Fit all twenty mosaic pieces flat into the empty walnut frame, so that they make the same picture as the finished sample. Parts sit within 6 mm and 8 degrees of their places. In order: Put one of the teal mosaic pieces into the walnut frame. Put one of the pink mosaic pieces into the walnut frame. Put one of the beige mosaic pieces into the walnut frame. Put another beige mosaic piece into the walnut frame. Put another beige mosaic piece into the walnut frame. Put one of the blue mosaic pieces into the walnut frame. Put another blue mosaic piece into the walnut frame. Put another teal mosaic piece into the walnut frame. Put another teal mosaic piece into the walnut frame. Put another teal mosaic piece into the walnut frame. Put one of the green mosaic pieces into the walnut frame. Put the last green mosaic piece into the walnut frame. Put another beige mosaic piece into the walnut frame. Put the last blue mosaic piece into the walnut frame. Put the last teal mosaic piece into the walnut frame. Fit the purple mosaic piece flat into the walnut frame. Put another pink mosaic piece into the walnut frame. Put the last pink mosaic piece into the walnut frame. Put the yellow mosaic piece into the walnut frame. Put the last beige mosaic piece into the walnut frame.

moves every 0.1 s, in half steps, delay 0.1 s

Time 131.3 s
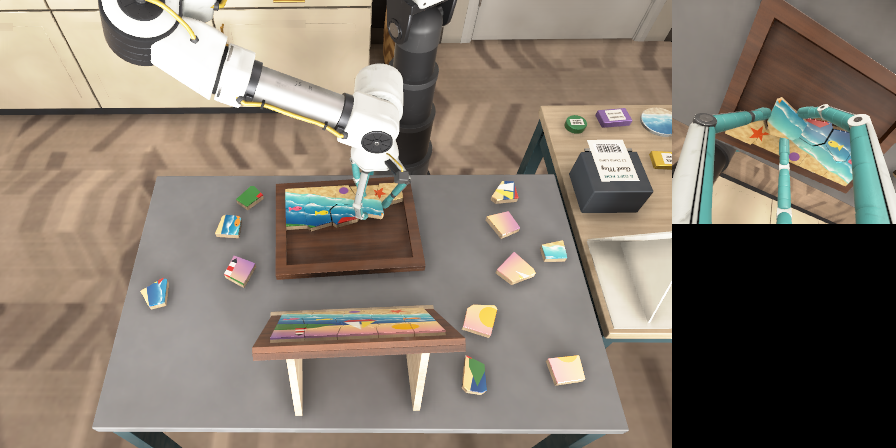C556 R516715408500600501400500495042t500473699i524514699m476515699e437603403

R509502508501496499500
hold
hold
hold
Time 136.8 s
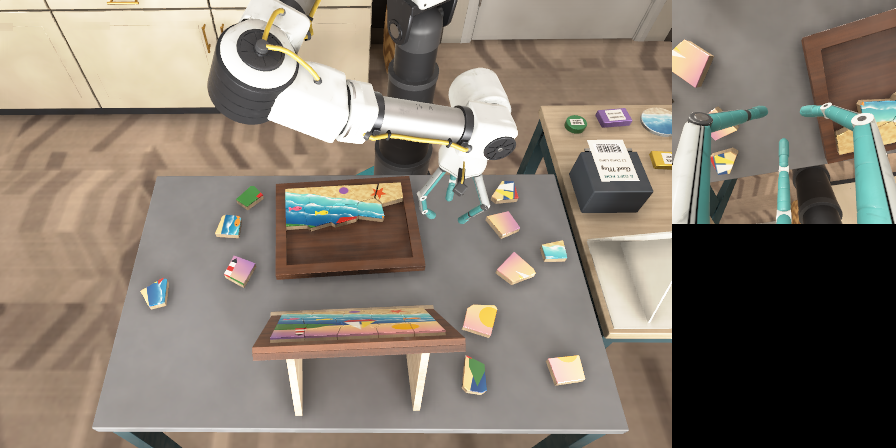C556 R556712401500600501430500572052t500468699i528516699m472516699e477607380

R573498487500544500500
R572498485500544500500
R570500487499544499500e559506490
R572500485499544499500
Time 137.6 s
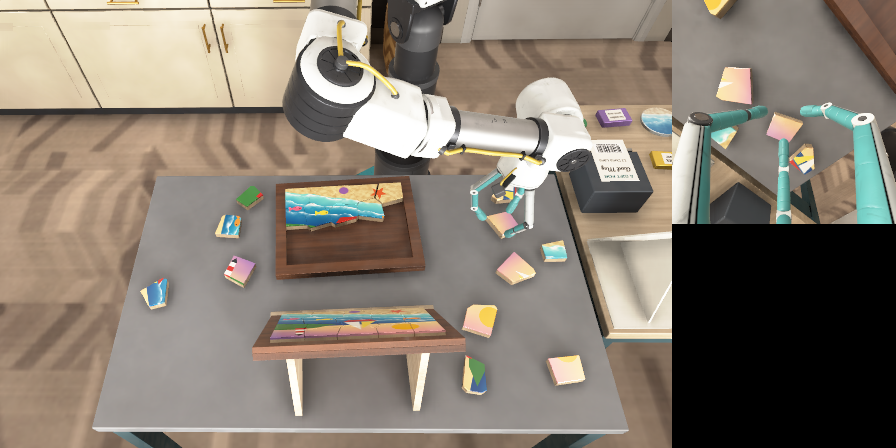C556 R581713396500600501477499597052t500468699i528516699m472516699e500611377

R569498480499544499500
R569498477497544500500
R567500473497544500500
R569506471500544500500
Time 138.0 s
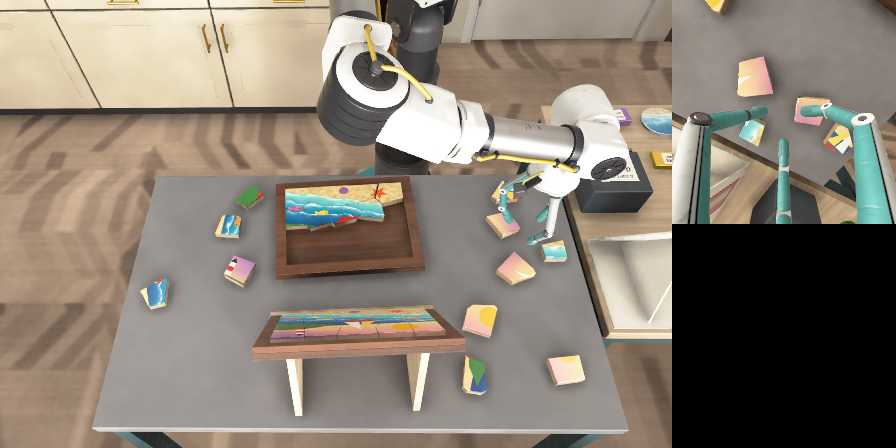C556 R593713391500600500503500600052t500468699i528516699m472516699e510613377

R564514473500542500500
R556524476499538499500
R545528482499530499500
R534524488499522499500
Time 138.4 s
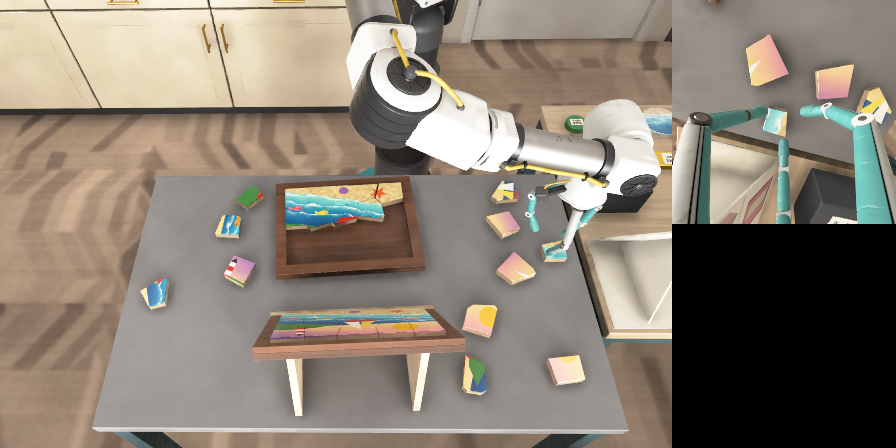C556 R605717386500600501529500596052t500468699i528516699m472516699e520617379

R521516492499514499500
hold
hold
hold
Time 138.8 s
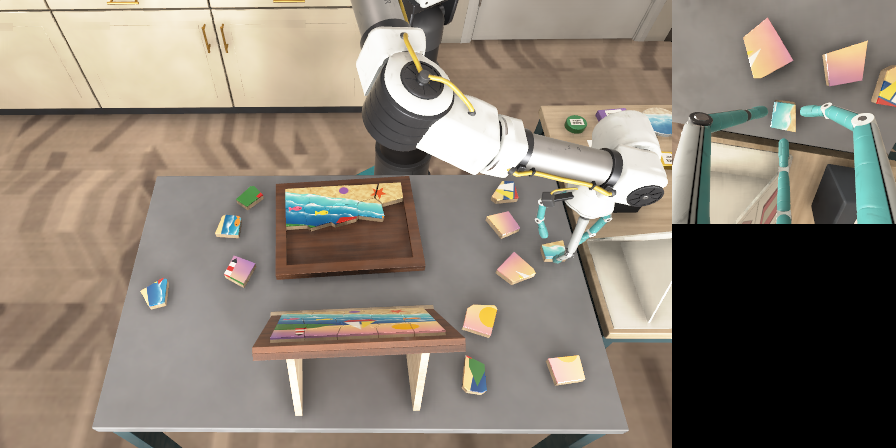C556 R606719385500600500533500594052t500468699i528516699m472516699e522619380

hold
R500502503
R502504504500498500500
R502510504
R502514504
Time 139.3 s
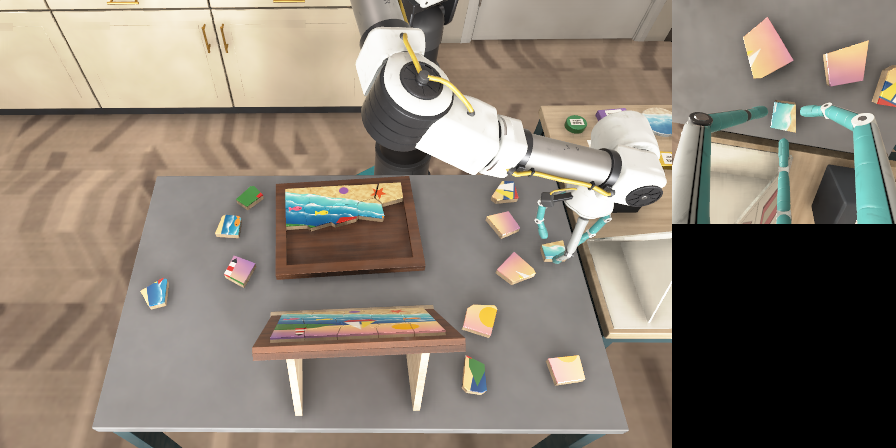C556 R607720386501600500532500595052t500468699i528516699m472516699e522619380

R502516504
R500516503
R501512501
R501508501
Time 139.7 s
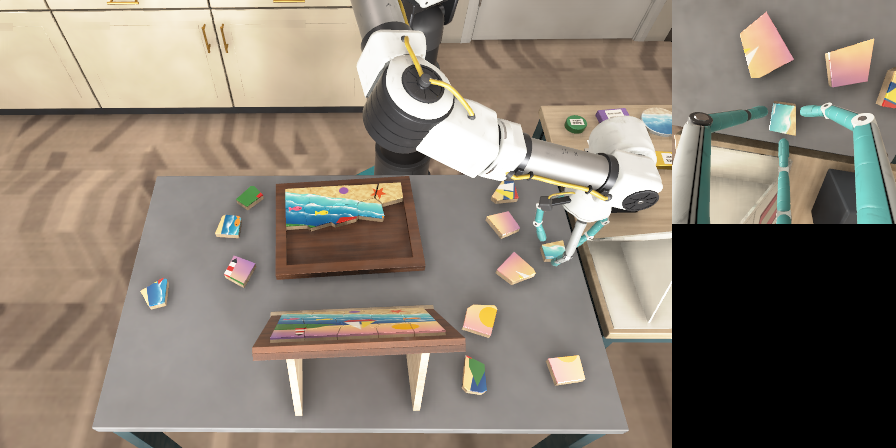C556 R607723386501600500532500595052t500468699i528516699m472516699e523621380

hold
hold
hold
Rt500505500i497498500m504498500
R500498503
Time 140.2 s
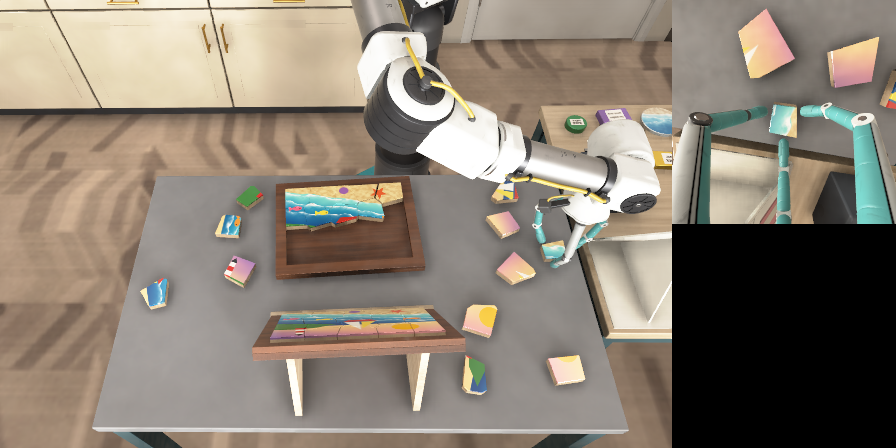C556 R607724386501600500532500595050t500469699i527516699m472516699e523621380

Rt500505500i497498500m504498500
Rt500504500i497498500m504498500
Ri497498500m504498500
Rt500502500i497498500
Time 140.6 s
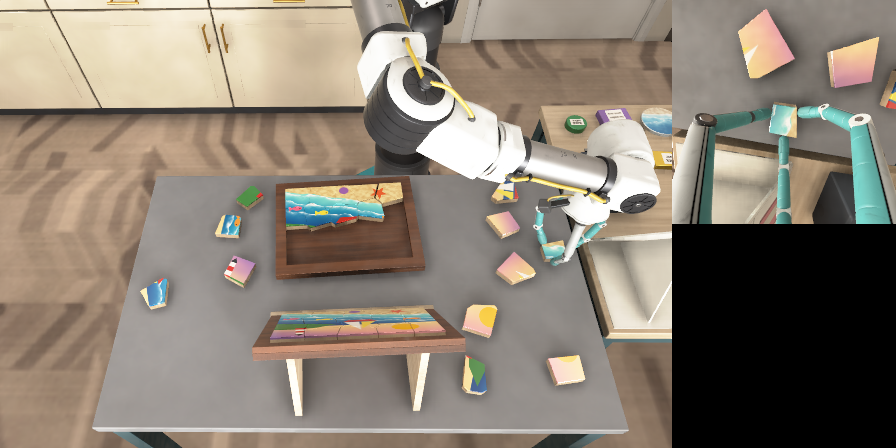C556 R607724386501600500532500595039t500475700i523513699m478513699e523621380

Rt500502500
Rt500505499i495497499m505497499
hold
Rt500506498i494496498m506496498
hold
Rt500505499
Ri493496499
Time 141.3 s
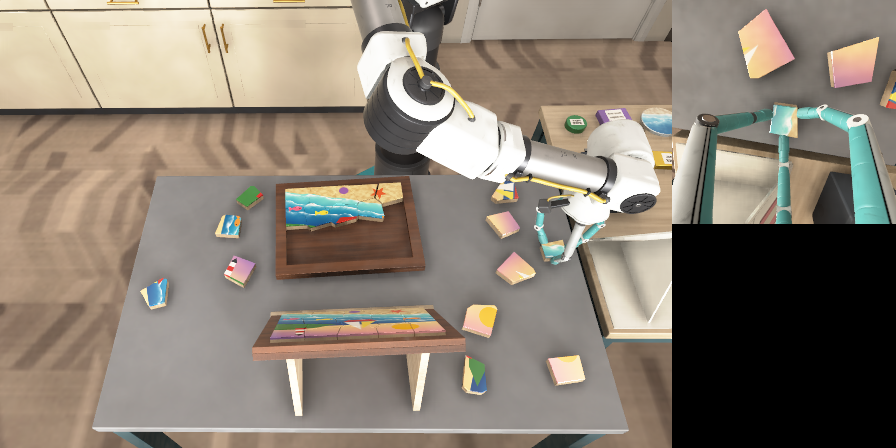C556 R607724386501600500532500595037t500477699i523513699m479512699e523621380

Rm506497499
R500492503t500506499
R500484503i494495498
R499470504
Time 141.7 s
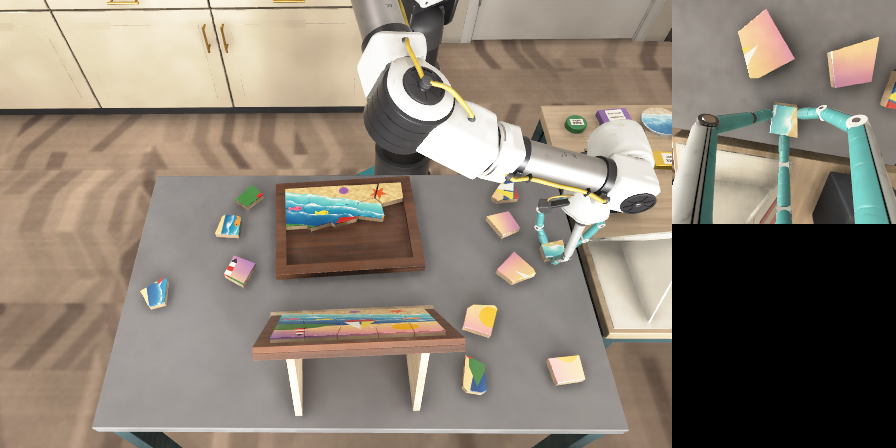C556 R607723386501600500532500595036t500477699i522514700m479513699e523621380

R496460504e491474492
R485452510
R465452517500498500500
R443458526
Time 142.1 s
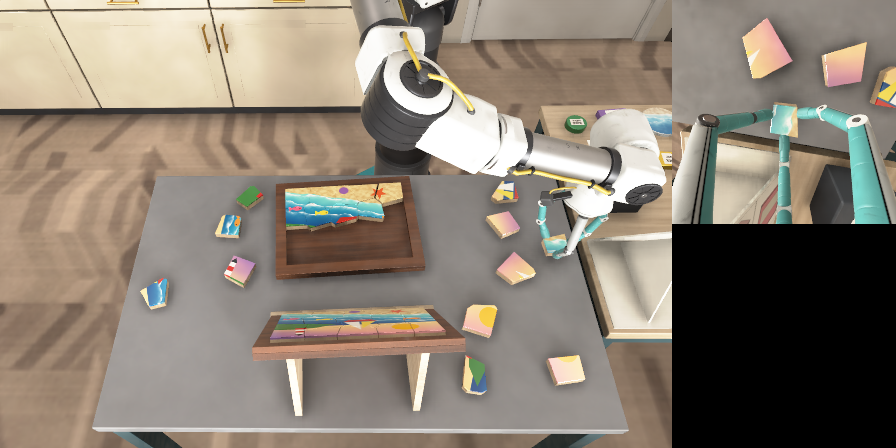C556 R604716387501600500532500595036t500477699i522513699m480513699e519616379

R422468533
R408482539501496501500
R402492542t500505499i495495499m504496499
R399496542501496501500
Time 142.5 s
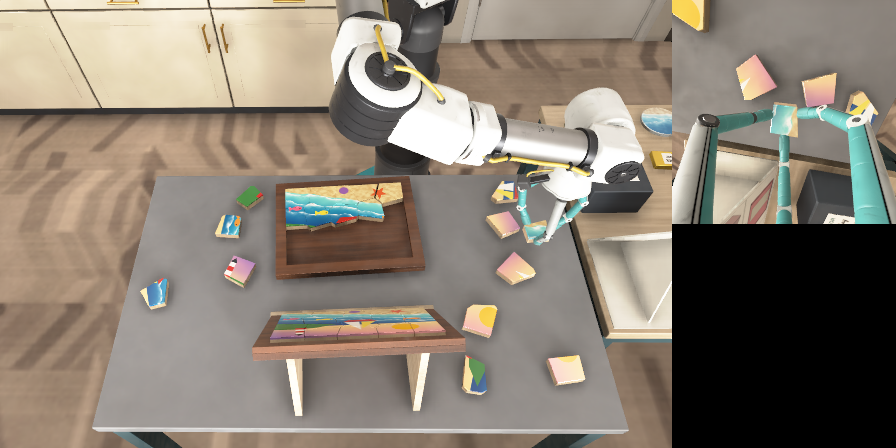C556 R589712392501600500530500595036t500477699i523513699m479512699e505613377

R396498540
R393498537500496503500t500504499i494496498m504498499
R392498536500496503500i495496498m503499499
R392498536501496501500t500503499e399486520
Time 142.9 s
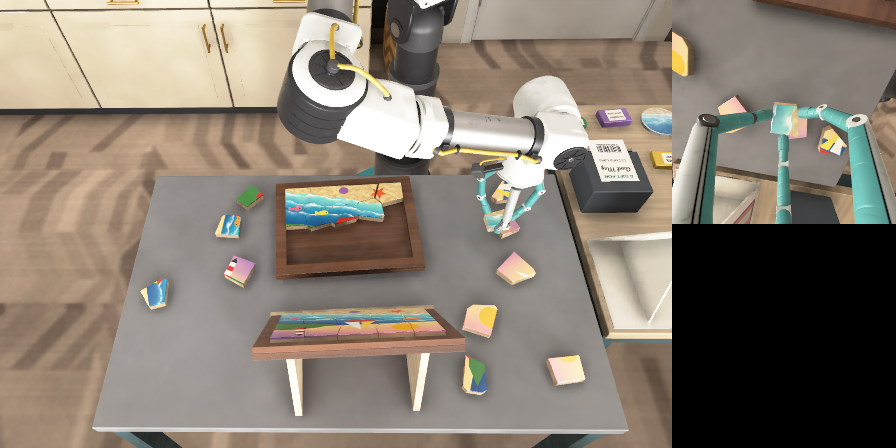C556 R570712398501600500528500596036t500477699i523513700m479511699e488612378

R393496534500496500500e396484525
R393496534500496500500t500504499i494495498m504498499e396484531
R395496533t500505499i493495498m505498499
R396498534501496501500
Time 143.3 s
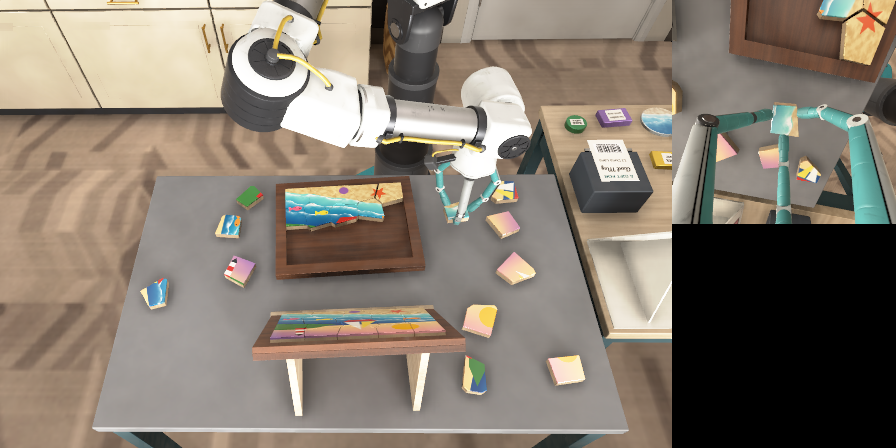C556 R554712403501600500526500597036t500477699i523513699m480512699e470609383

R396500534
R406508532500496503500
R420518526
R441522519
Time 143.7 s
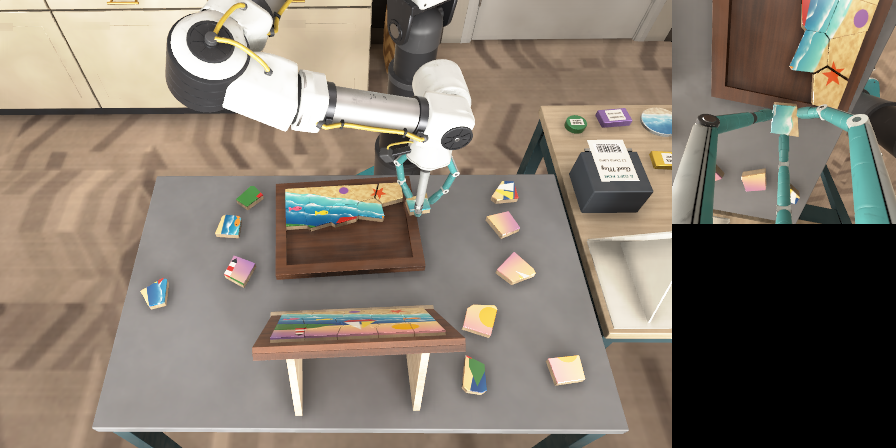C556 R534713408501600500524500597036t500477699i523513699m480512699e453608391

R459520514501498501500
R476514511
R489506506
hold
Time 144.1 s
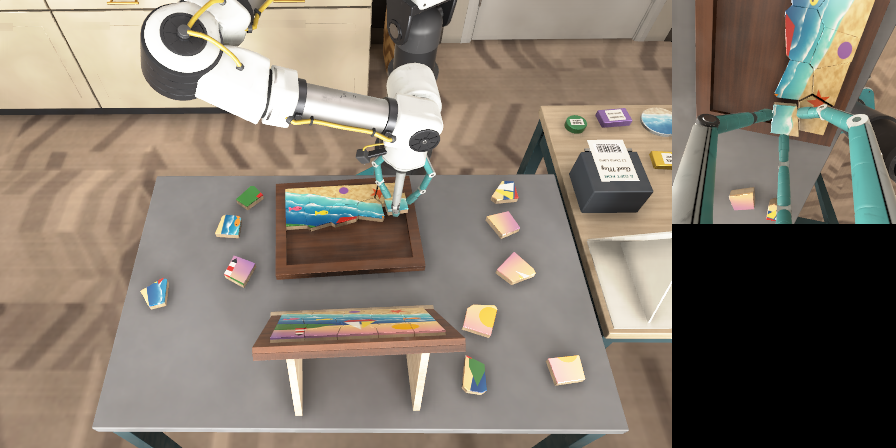C556 R528716410500600500523499597036t500477699i523513699m480512699e449609394

hold
hold
R503500503500506500500
R504504501499510499500
R503508503499510499500
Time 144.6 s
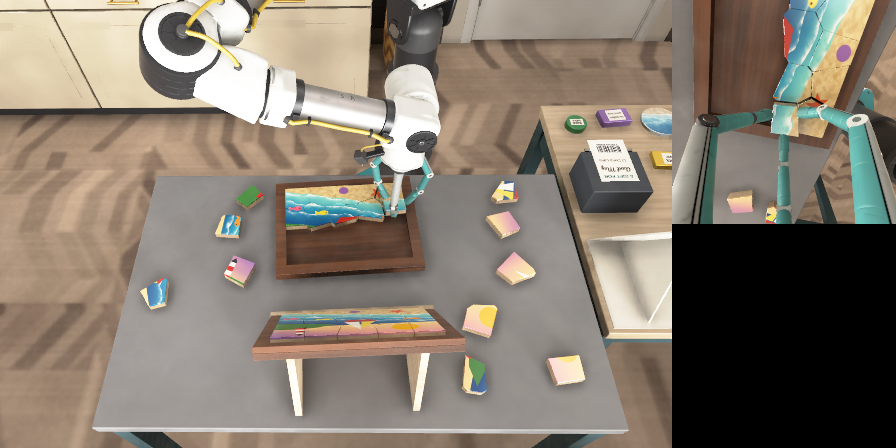C556 R528717410500600500525499597036t500477699i523513699m480512699e449609394

R502510504
R499506507
R499502507
hold
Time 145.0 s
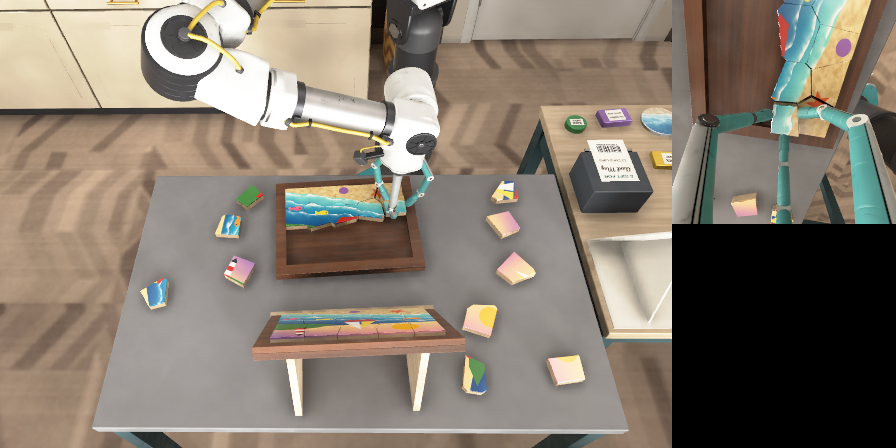C556 R528718410501600500528500596036t500477699i523513699m480512699e449610394

R500498506
hold
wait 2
Rt500502499i496497499m502500499
Rt500499500i500500501m500500501
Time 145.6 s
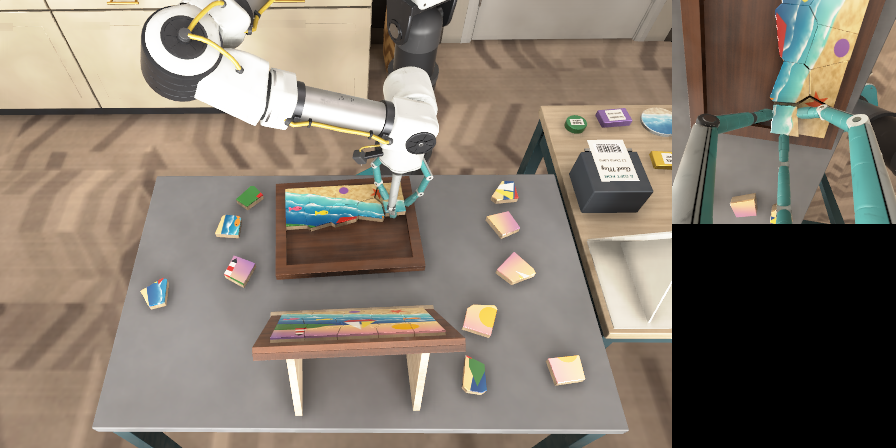C556 R528718410501600500528500596036t500477699i523513699m480512699e449610394

Ri501501500m499500500
Rt500499500i502501500m499501500
Rt500498500i502501500m498501500
Rt500497500i503501500m497502500
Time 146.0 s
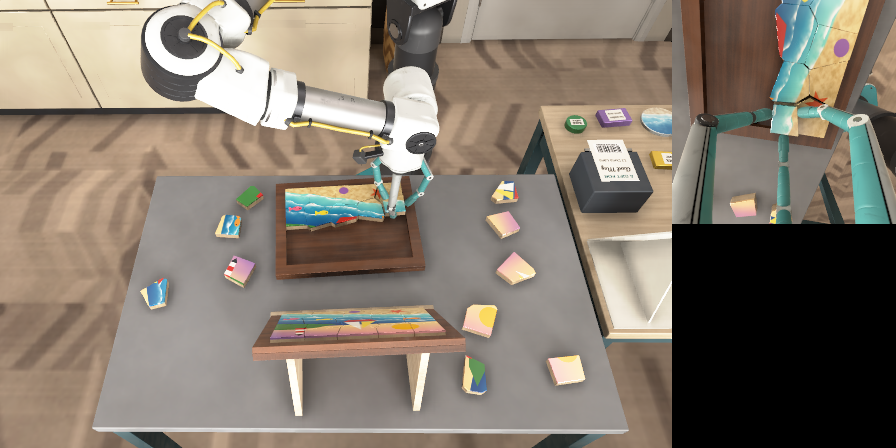C556 R528718410501600500528500596039t500475699i525514699m478512699e449610394

hold
Ri503502500
hold
Ri502501500
hold
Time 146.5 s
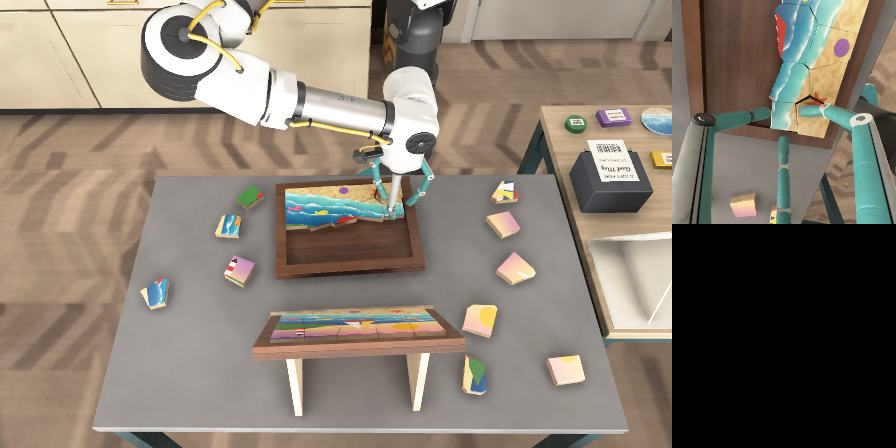C556 R528718410501600500528500596046t500472699i528516699m476514700e449610394

hold
R500490503
R497480503e489486509
R483470506500496500500t500499500i499499500
R463468509500492500500t500498500i498499500m498501500
R434476515500486500500t500498500
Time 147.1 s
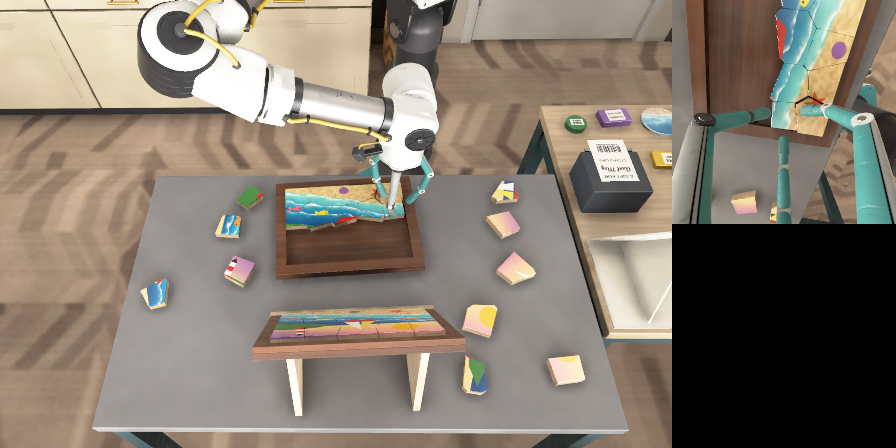C556 R525714411501600500526500597046t500471699i528515699m475514700e445607397

R410484519500480500500t500498500i499500500m498501500
R396492523499476501500
R393494523499476501500t500498500i501501500m499501500
R393498520499476501500t500499500
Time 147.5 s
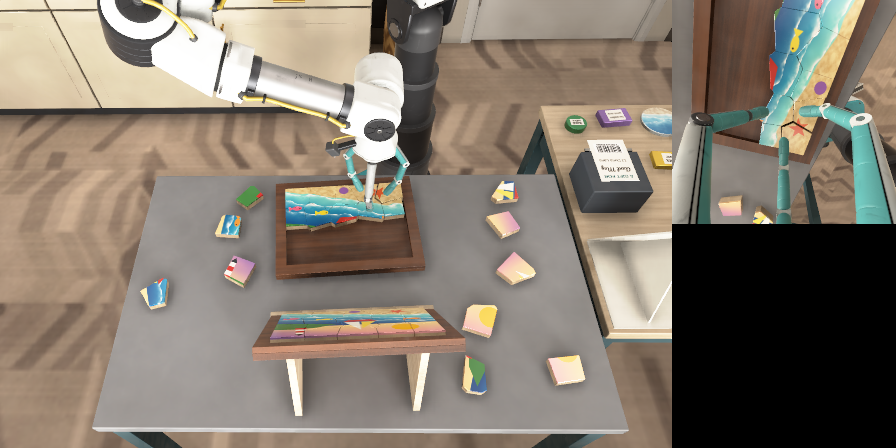C556 R508713413501600500513500599049t500469700i527515699m473515700e428603414

R393498520500476500500t500499500m499501500
R393498520500476500500
R392498521501476501500t500499500i501501500m499501500e440464645
R393498520500476503500
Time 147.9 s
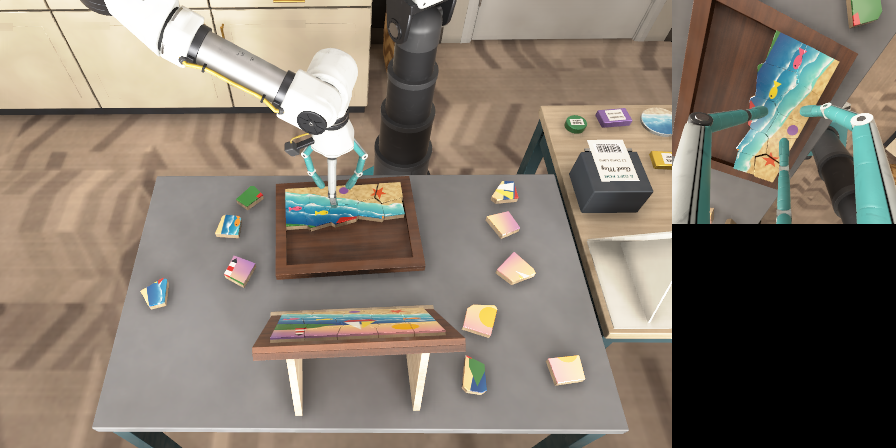C556 R492713416501600500500500600051t500468700i528516699m472516700e414597438

R393500520499476501500m499500500
R393500520499474501500
R393498520500474500500
R397502518500476500500e496452595
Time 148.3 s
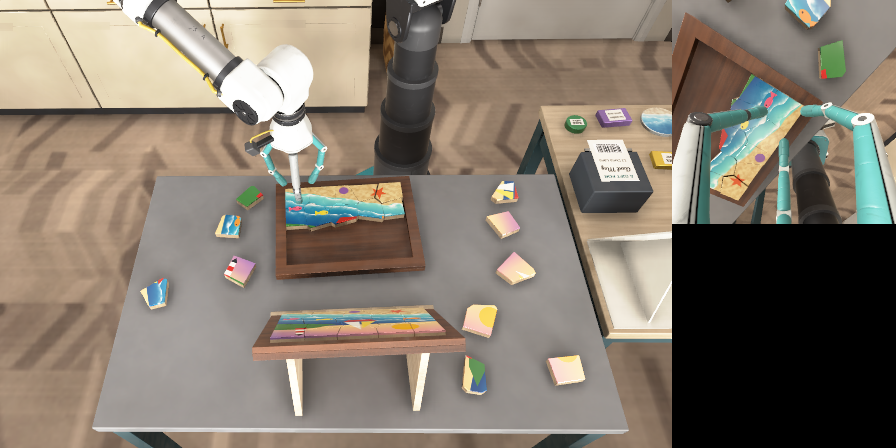C556 R470713419501600500483500599053t500467700i528517699m472516700e409589459

R403510515500478500500e501462575
R418520514499482501500
R437528512499486501500
R459526508500490500500
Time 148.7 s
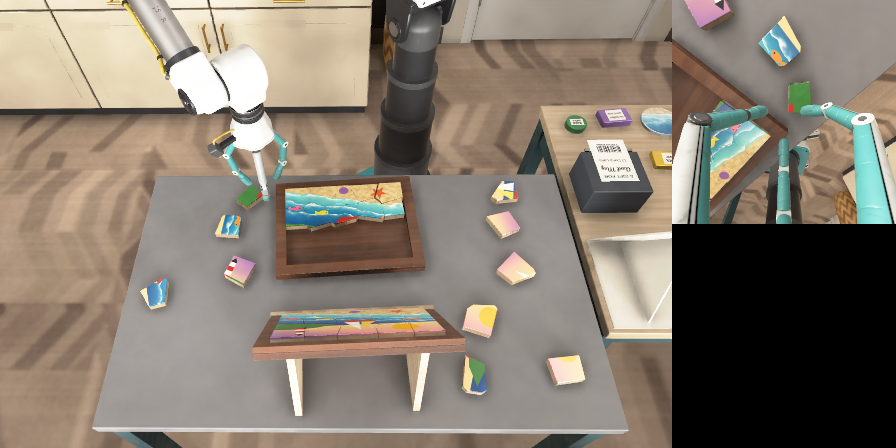C556 R456715421501600500473500596053t500467700i528517699m472516700e409583470

R473520505500494500500
R486510503
hold
hold
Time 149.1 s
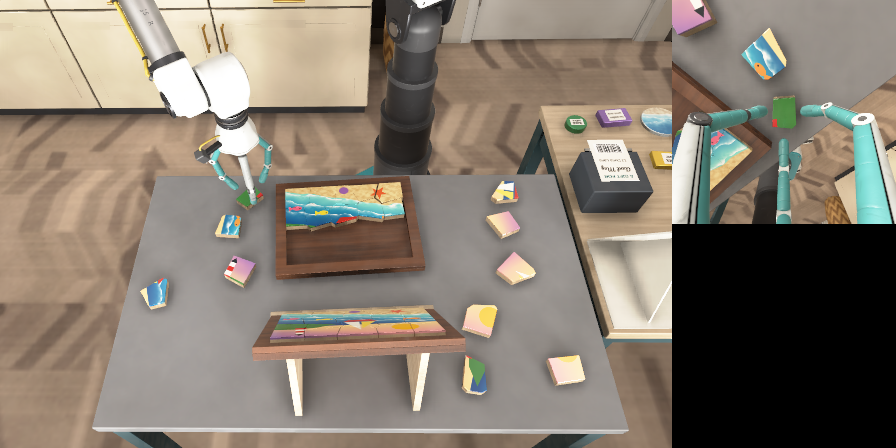C556 R450719422501600500469500595053t500467700i528517699m472516700e409583470

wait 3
R504498498
R506498497
hold
hold
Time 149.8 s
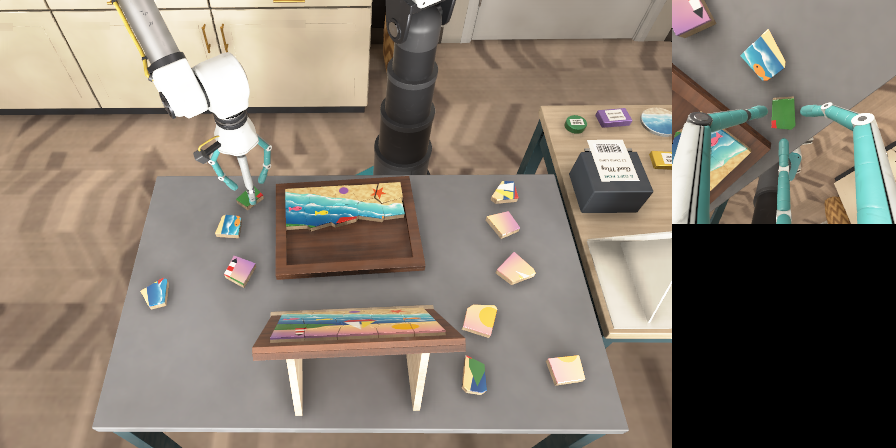C556 R451719422501600500469500595053t500467700i528517699m472516700e409583470

R504498501
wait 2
R503502500
R501506501500498500500
R501510501
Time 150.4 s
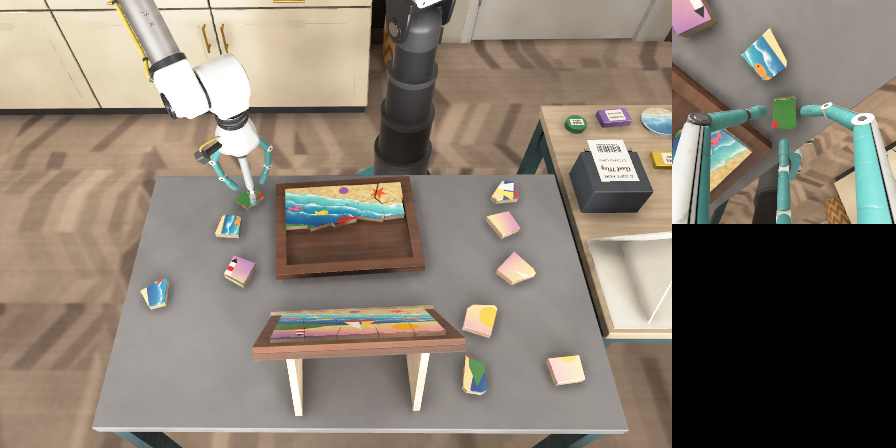C556 R451720422501600500469500595053t500467700i528517699m472516700e409583469

R501514501
R504516501
R503518500
R503514500
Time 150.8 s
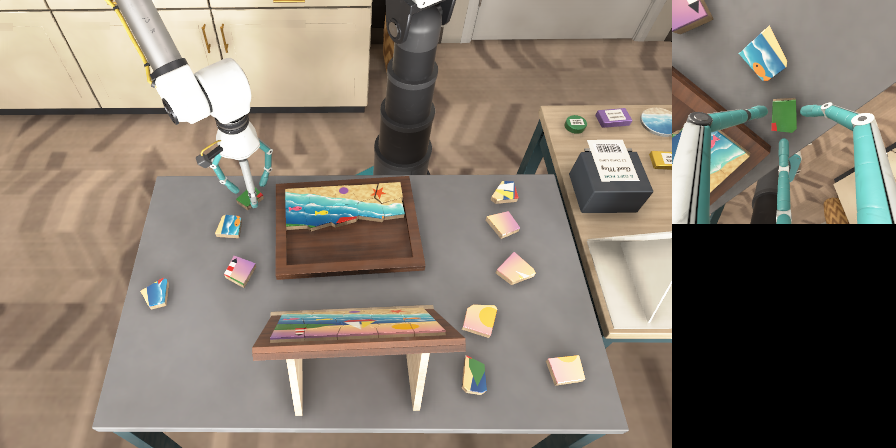C556 R451723422501600500469500595053t500467700i528517699m472516700e409585467

R501508501
hold
hold
hold
Rt500505500i496497500m505497500
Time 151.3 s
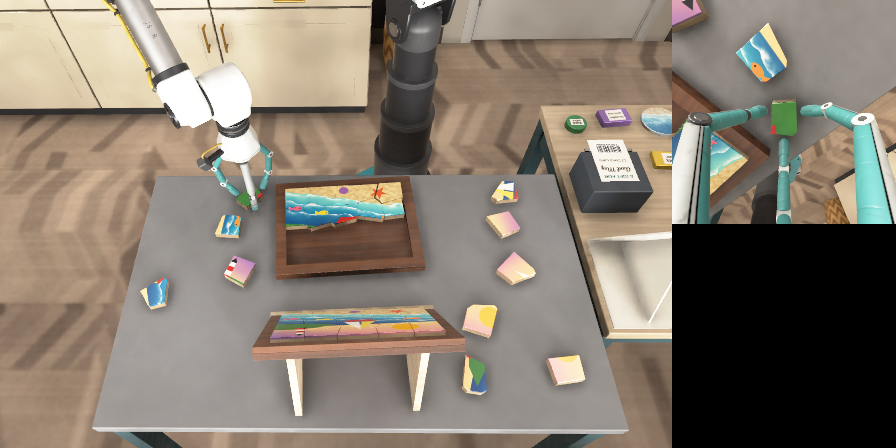C556 R451724422501600500469500595053t500467700i528517699m472516700e409585466

hold
Rt500505500i496498500m505497500
Rt500505500i496498500m504498500
Rt500501500i499500500m501500500
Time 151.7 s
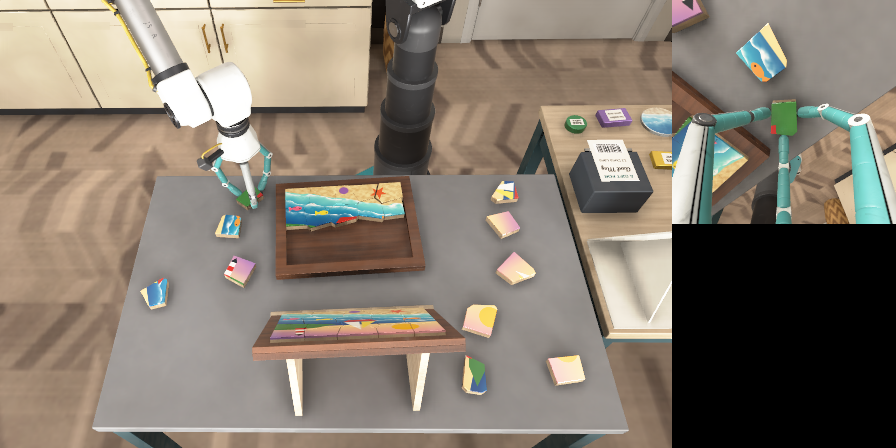C556 R451724422501600500469500595040t500474700i524514699m478513700e409585466

Rt500505499i494496499m506497498
Rt500505498i493495498m507496498
Rt500505499i494496499
hold
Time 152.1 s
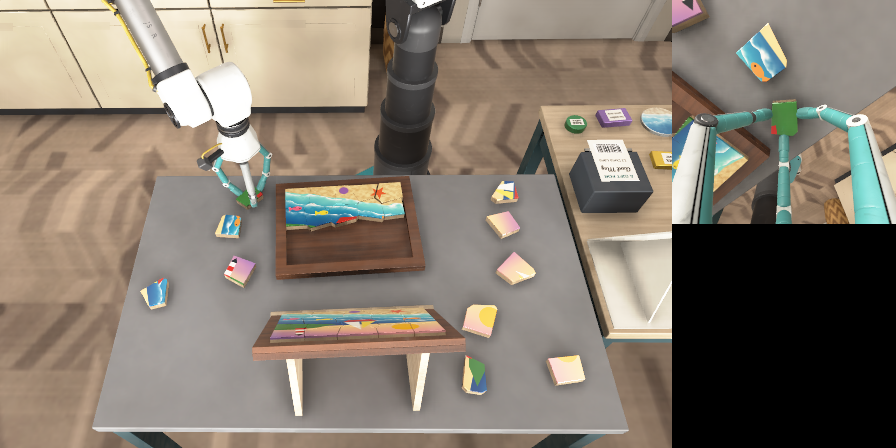C556 R451724422501600500469500595036t500476699i522513699m480512699e409585466

Ri494496498
hold
hold
R503488500t500505499e500502508
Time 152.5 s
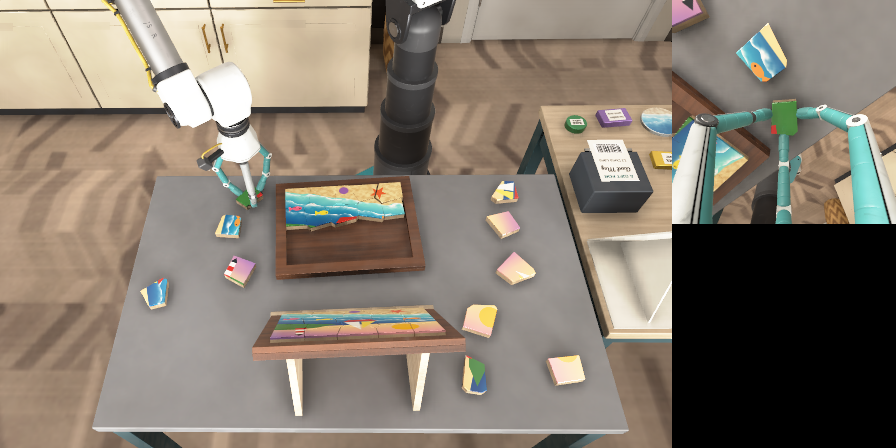C556 R451724422501600500469500595036t500475699i522513699m480512699e409585466

R503478500
R506464497500502500500
R513456493500508500500
R525452480501518501500
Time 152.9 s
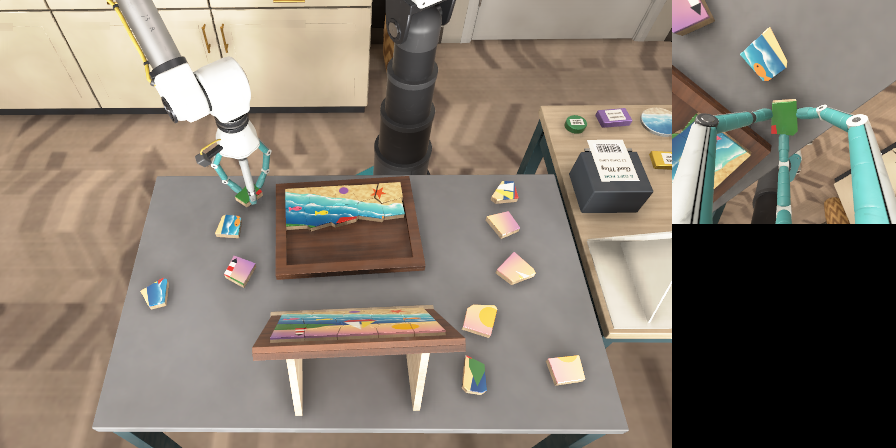C556 R452718421501600500471500596036t500476699i522513699m480512699e409583469

R537454466501530501500
R547464456500538500500e498524473
R552474450500542500500e497534459
R554486449500544500500e499538446
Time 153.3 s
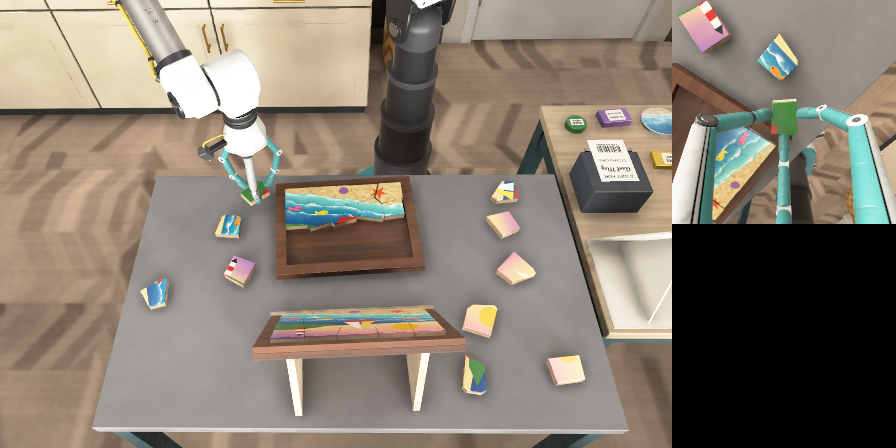C556 R458712415501600500490500600036t500476699i522513699m480512699e409586466

R554492446500544500500e502536436
R554498449500544500500e507534432
R555500450500544500500e508532430
R554500452500544500500e512530429
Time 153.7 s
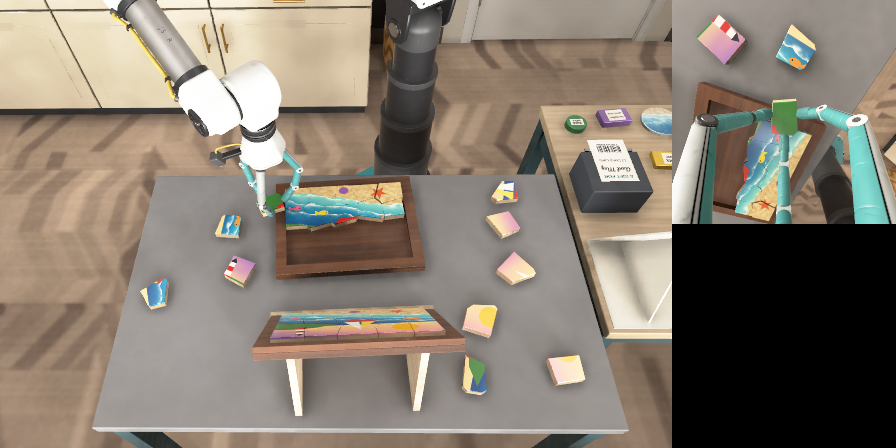C556 R469712404501600500521500598036t500476699i522513699m480512699e410592455

R552504450499544501500
R550512453499540501500
R546518458500536500500
R536520465500530500500
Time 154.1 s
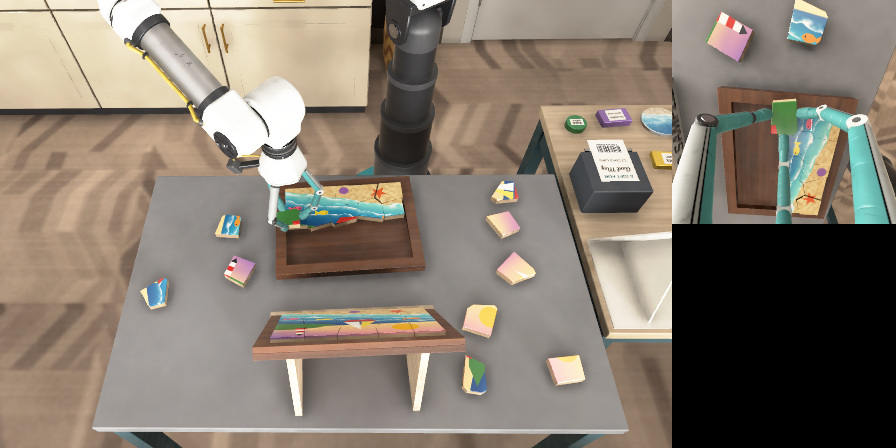C556 R477714396500600500543500590036t500476699i522513699m480512699e413596441

R526516475500522500500
R515510487
hold
hold
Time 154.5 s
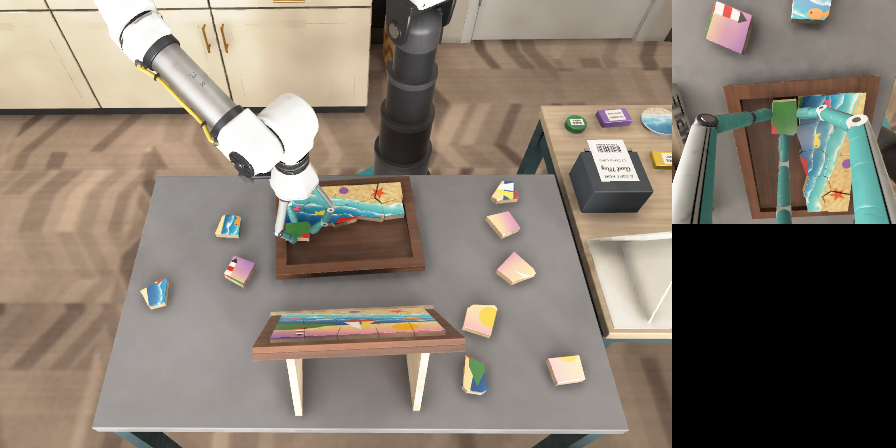C556 R480716393500600500550500587036t500476699i522513699m480512699e415598435

hold
Ri494495498
hold
R500496503
R499496504
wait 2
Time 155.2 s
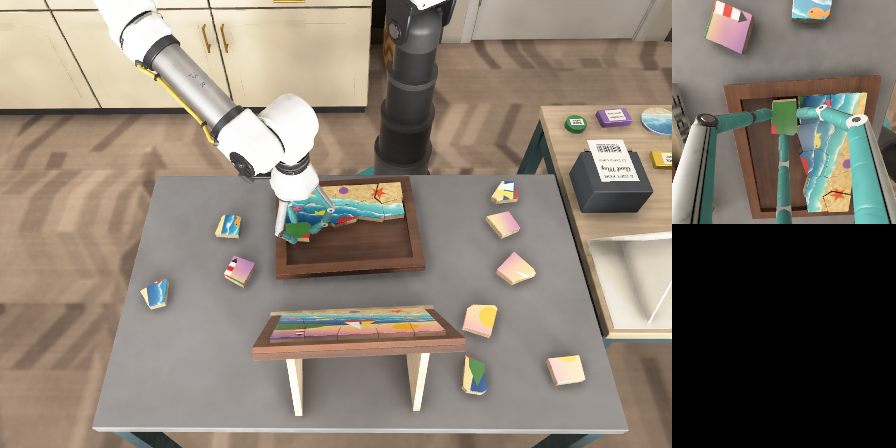C556 R479716394500600500550500587036t500476699i522513699m480511699e415598435

hold
R503502503500502500500
R503506503
R500510503
R500510503500502500500
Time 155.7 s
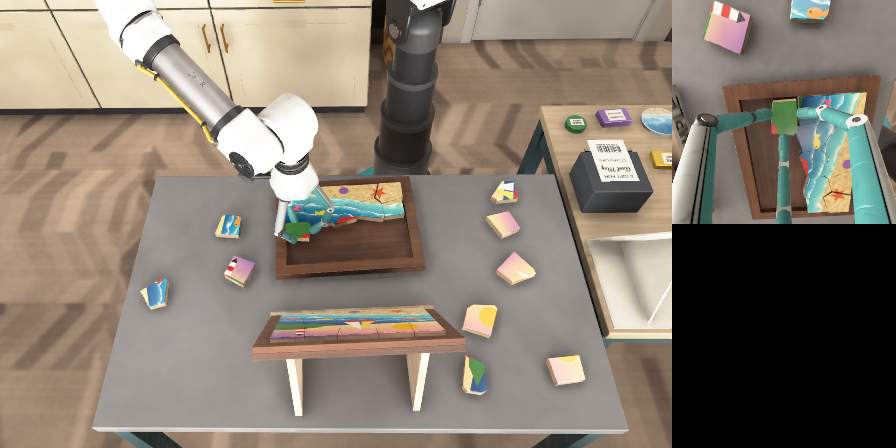C556 R479717394500600500550500586036t500476699i522513699m480511699e416598435

R500506506
R502502510
hold
hold
